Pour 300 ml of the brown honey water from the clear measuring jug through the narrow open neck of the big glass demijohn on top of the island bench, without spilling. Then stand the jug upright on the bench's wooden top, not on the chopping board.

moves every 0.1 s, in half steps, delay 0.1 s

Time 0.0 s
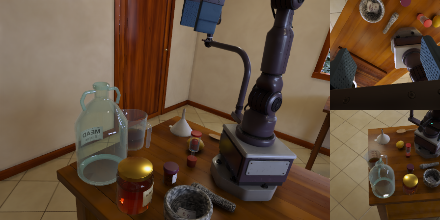C523 R516502372491599503481495598094e579477412

hold
R495502505500502502500
R487506514501504506500
R473514529499508510500
R457524545500514516500
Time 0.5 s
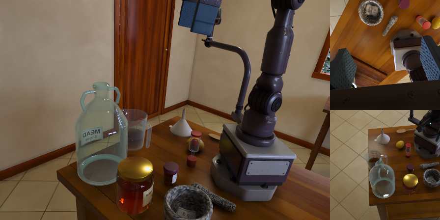C523 R514503374488599504484494598094e579477412

R442530559501518524500
R433534568501520528500
R430536573499522528500
R430536573499522528500
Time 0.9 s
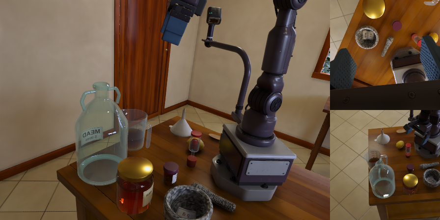C523 R501510387471596507498492600094e582477415

R430536573501522528500
R428536575502522530500
R428536575502522530500
R430534573500522530500
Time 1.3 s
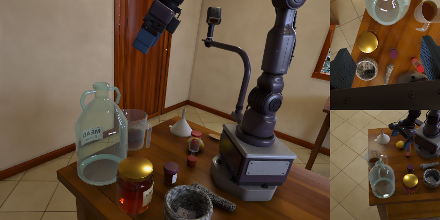C523 R486518403453588513516494598094e581477415

R436532570499522528500
R441530563501520524500
R453524548500514520500
R470516534500510514500
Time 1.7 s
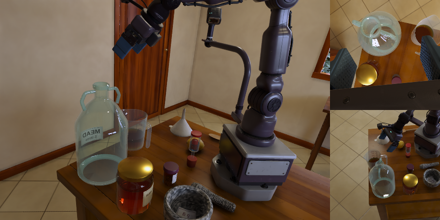C523 R472525417441578521532498595094e576477415

R484508516
R493502507500502502500
hold
hold
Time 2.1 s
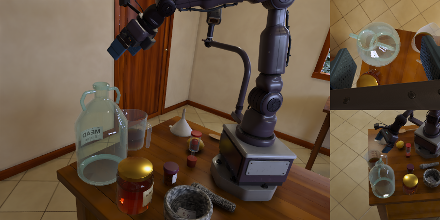C523 R469527421438575523535500594094e574478415

hold
R505506509500502502500
R509514521502504502500
R515526543502508504500
R523538560503512506500
